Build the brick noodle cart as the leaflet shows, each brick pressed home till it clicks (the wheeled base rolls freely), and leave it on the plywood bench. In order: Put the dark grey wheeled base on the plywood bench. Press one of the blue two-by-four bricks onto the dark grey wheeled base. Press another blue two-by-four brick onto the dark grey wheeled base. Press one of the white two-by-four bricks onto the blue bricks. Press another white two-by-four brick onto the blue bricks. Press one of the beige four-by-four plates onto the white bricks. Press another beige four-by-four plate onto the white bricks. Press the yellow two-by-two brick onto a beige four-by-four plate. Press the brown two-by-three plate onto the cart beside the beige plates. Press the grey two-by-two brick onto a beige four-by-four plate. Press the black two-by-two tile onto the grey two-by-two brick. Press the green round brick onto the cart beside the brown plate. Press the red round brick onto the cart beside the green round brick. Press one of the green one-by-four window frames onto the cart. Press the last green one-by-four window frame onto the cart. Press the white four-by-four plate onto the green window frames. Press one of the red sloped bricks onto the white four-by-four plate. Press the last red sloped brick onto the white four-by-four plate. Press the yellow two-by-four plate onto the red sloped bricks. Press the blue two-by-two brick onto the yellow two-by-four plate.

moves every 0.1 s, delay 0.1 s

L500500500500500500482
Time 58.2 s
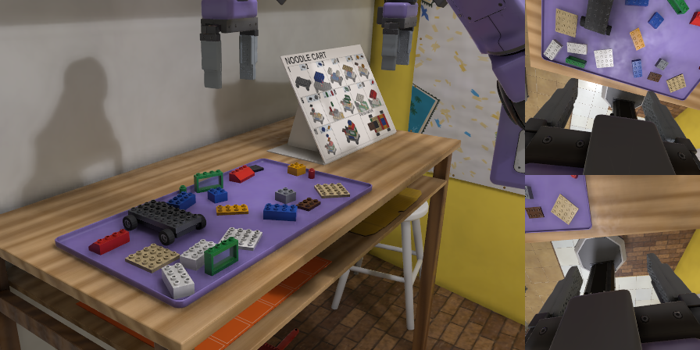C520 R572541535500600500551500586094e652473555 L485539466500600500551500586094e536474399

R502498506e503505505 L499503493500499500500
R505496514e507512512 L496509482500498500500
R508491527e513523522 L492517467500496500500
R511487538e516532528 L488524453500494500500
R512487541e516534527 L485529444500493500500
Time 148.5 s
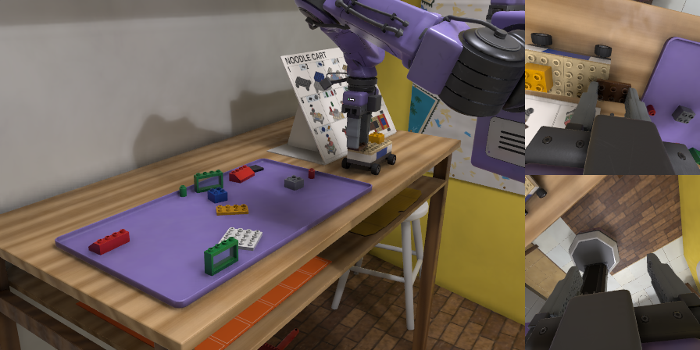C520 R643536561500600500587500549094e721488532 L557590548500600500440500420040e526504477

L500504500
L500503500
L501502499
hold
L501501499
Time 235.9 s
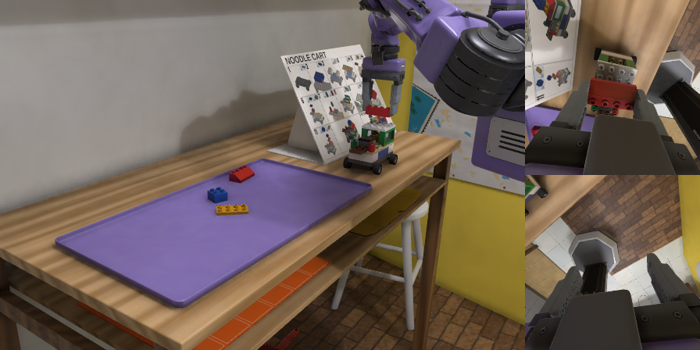C520 R643536561500600500587500549094e721488532 L575576571499600499582500442062e553500491

hold
hold
hold
hold
hold
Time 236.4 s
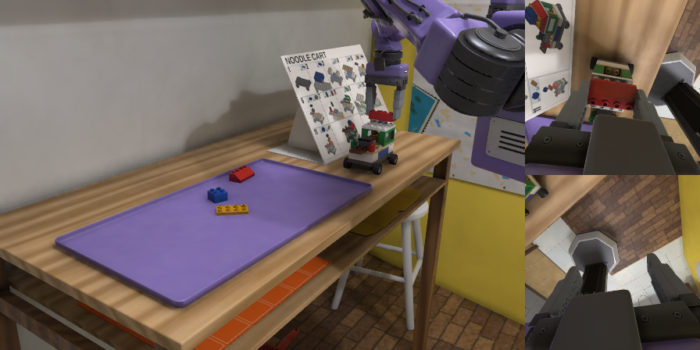C520 R643536561500600500587500549094e721488532 L577578573499600500580500440062e556503494

hold
L499504500
L499507500
L499507500
L500504500
L501502499
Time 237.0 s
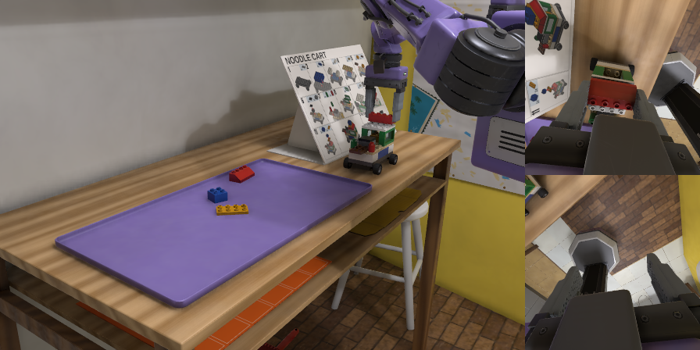C520 R643536561500600500587500549094e721488532 L577580573500600500580500440062e556504494

L501502499
hold
L499502500
L498501501
hold
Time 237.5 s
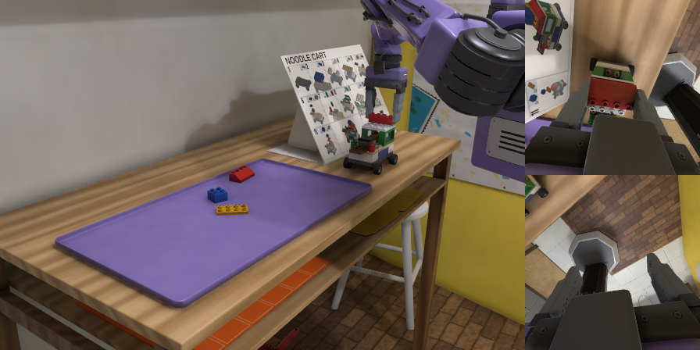C520 R643536561500600500587500549094e721488532 L577580573500600500580500440062e556504494

L498502501
L499501501
hold
hold
hold
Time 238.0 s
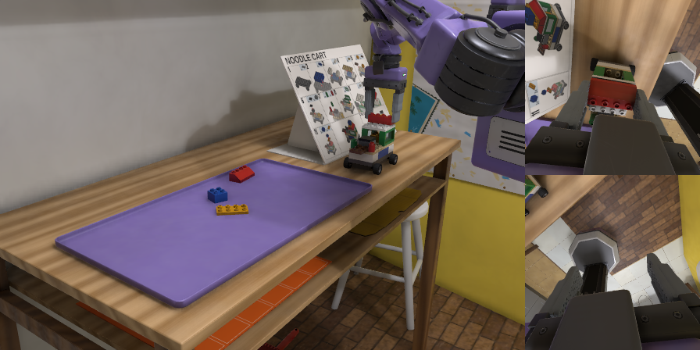C520 R643536561500600500587500549094e721488532 L577580573500600500580500440062e556505494

hold
L499503500
L500505499
L499510499499500500500
L499515500498500500500
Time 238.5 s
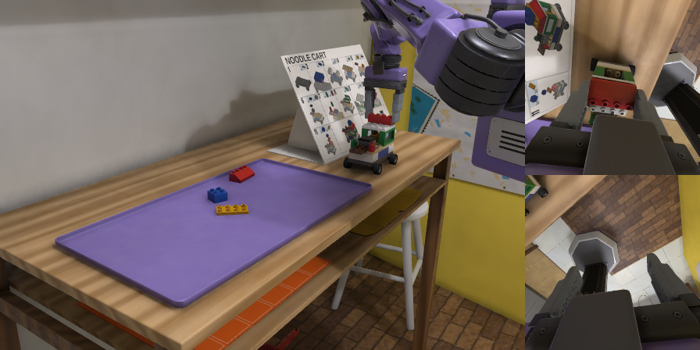C520 R643535561500600500587500549094e721488532 L577581573500600500580500440062e556505494

L499516500
hold
hold
hold
L500506500499500500500
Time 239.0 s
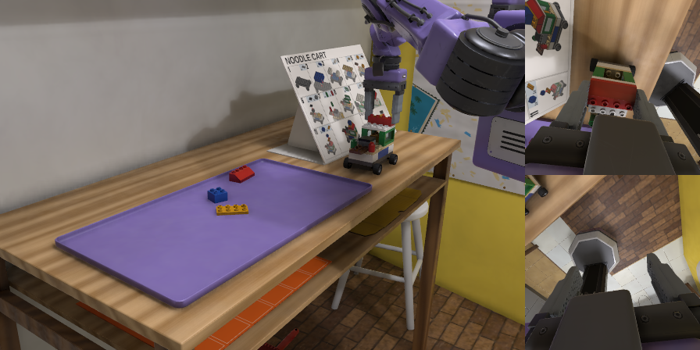C520 R643535561500600500587500549094e721488532 L577581573500600499580500440062e556506495

L500500500500500500500
L500499500
L500499500500500500514
L500499499500500500512
hold
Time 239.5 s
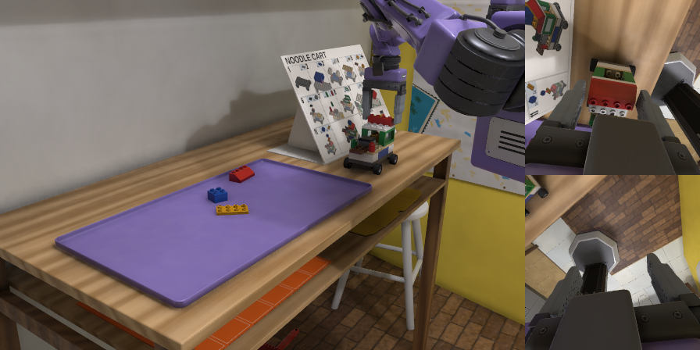C520 R643536561500600500587500549094e721488532 L577581573500600499580500441076e556505494

hold
L500498500
L500487500
L496476499500498500500
L478473491500489500500
L458481481500478500500
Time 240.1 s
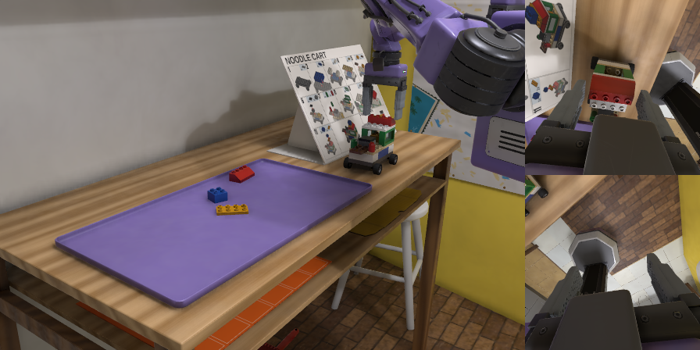C520 R643536561500600500587500549094e721488532 L576577573500600499581500441074e556503493

L441496474500470500500e464477475
L434510472500466500500e463485476
L432518473500465500500
L433519474499464500505
L434519474499464500500
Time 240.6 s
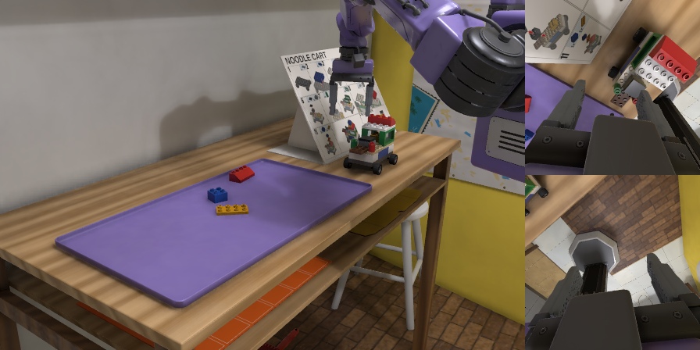C520 R643536561500600500587500549094e721488532 L551576563500600500598500482074e542494483

L435519474500465500497
L435519473500465501500e476502483
L436518471500465501500
L436519471499465500500
L436518471500465500500
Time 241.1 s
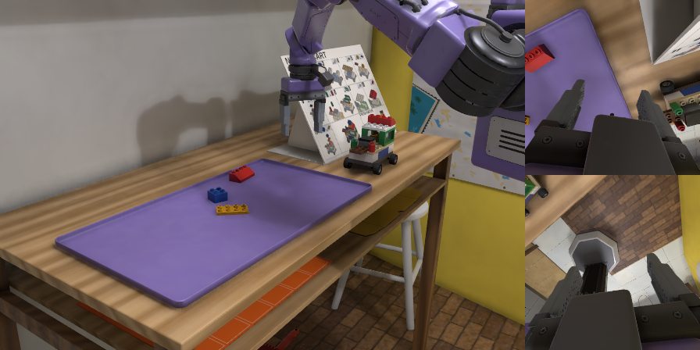C520 R643536561500600500587500549094e721488532 L520585551500600500592500539076e530494475

L435518472500465500500
L438519473500466501500
L452521479500473501500
L470521487500482501500
L487514494500491500500
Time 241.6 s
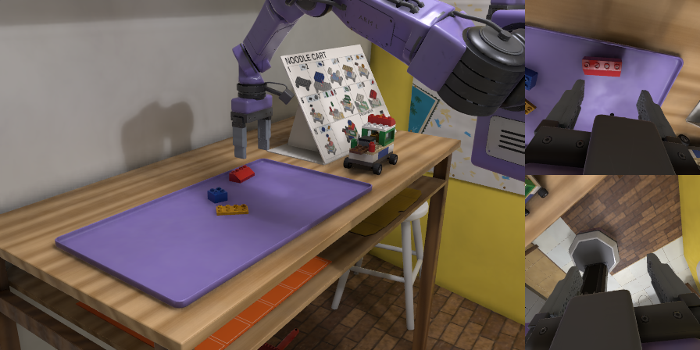C520 R643536561500600500587500549094e721488533 L493593540501600500562500579076e522499471

hold
hold
L500500500500500501500
hold
hold
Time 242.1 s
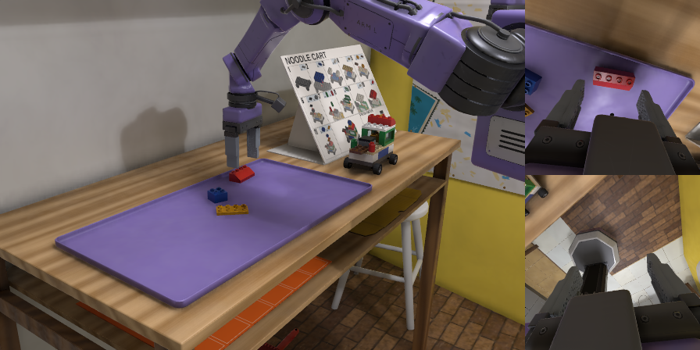C520 R643536561500600500587500549094e721488532 L488597537500600500552500586076e521502471

L498507501e496508500
L497515502
L497520502
L498519501500499500500
L500514500
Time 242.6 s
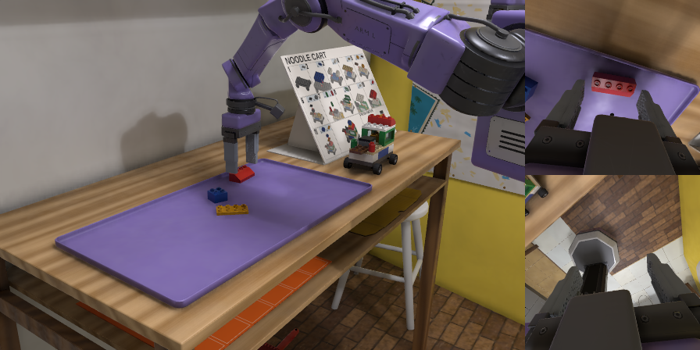C520 R643536561500600500587500549094e721488532 L487602538500600499552501586076e520505472

L500508500
hold
L500501501500500500460
L500500501500500500460
L500500500500500500460
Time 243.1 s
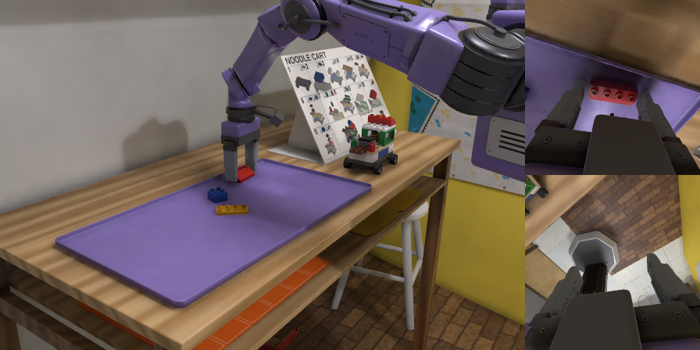C520 R643536561500600500587500549094e721488532 L487606538500600499551501586075e520508473

L500500500500500500490
L501498500500501500490
L503488501500503500490
L508476503500508500500
L525468509500518500500
L545466515500528500500
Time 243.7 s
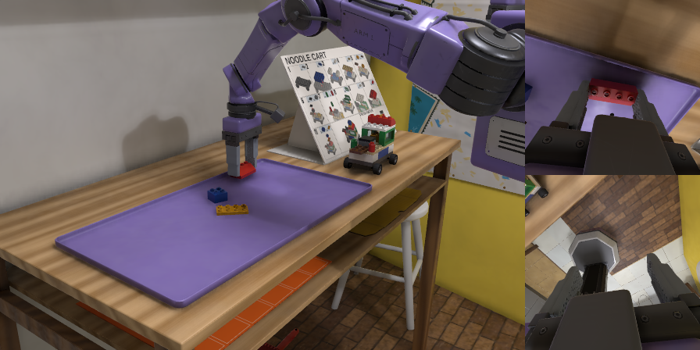C520 R643536561500600500587500549094e721488532 L488602539500600499554501584062e521505472

L558470519500534500500
L562474520500536500500
L562476521499536499500e515486505
L562476522499536499500e515490507
L562476522500536499500e516492509
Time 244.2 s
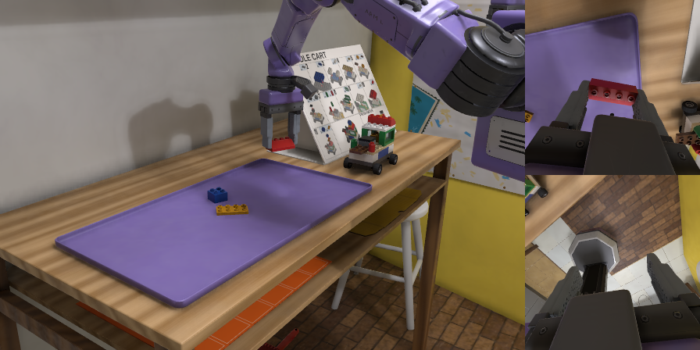C520 R643536561500600500587500549094e721488532 L510590546499600500586501551062e528494473

L564477521500537499500e518493511
L565478521500537500500e519495513
L565479521500536500500
L563480521500536500500
L563481521500536499500
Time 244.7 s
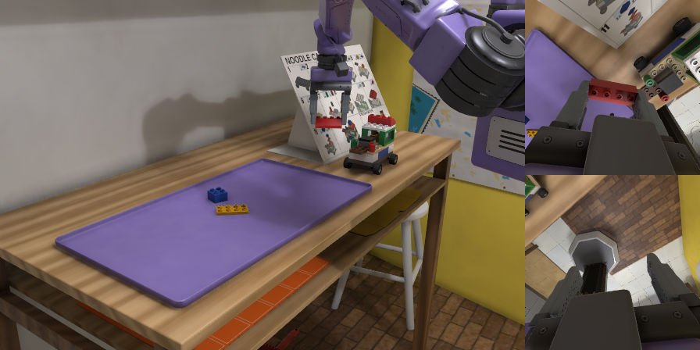C520 R643536561500600500587500549094e721488532 L543578556499600500599501488062e536491478

L561488521500534499500
L557497520500530499500
L538511514500519500500e516516517
L518519507501509500500
L503517502
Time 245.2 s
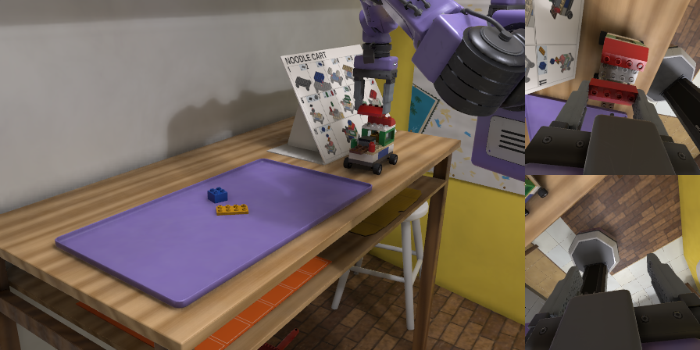C520 R643536561500600500587500549094e721488532 L569574565499600499581500442062e548495487

hold
hold
hold
hold
L500501500
